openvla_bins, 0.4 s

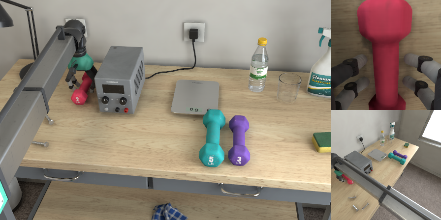R -317 -91 1551, 3 79 61, -99 -6 13, 50, tips 19 -33 147, 18 33 147, -18 33 147, -18 -33 147. Camera 895, -3 -79 -61

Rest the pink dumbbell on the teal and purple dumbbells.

128 131 130 128 128 128 101 128 128 128 128 128 128 128 128 128 128 128 128
